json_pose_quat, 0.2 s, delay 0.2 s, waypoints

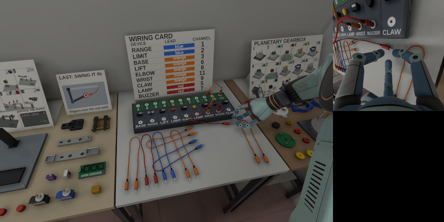R 472 -214 52, 31 46 -83, -47 -69 -55, 22, tips 0 -19 146, 16 9 147, -16 9 147. Base. Camera 63 195 598, 68 -13 -72, -19 -98 0
{"arm": {"position": [0.472, -0.214, 0.052], "rotation": [0.277, -0.916, 0.280, -0.083], "gripper": 0.022, "thumb": [0.000, -0.019, 0.146], "index": [0.016, 0.009, 0.147], "middle": [-0.016, 0.009, 0.147]}, "base": [0.000, 0.000, 0.000]}

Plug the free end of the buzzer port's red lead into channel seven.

{"arm": {"position": [0.487, -0.188, 0.034], "rotation": [0.272, -0.918, 0.278, -0.081], "thumb": [0.000, -0.019, 0.147]}, "base": [-0.001, 0.000, 0.000]}
